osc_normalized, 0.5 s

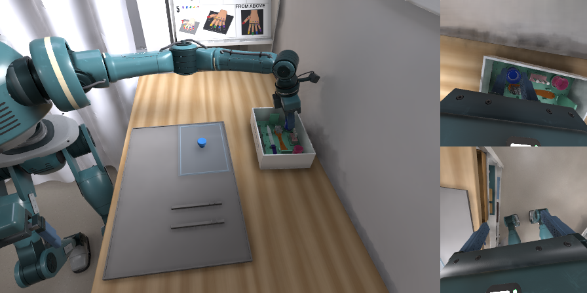R 413 54 92, 0 0 -100, 0 -100 0, 110. L 293 801 47, 11 23 -97, 91 -42 0, 28. Base. Camera 737 307 565, -62 33 -72, 46 89 1

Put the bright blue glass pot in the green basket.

[0.000, 0.000, 0.000, 0.000, 0.000, 0.000, -1.00, -0.007, -0.004, -0.060, 0.000, 0.000, 0.000, 0.58, 0.000, 0.000, 0.000]
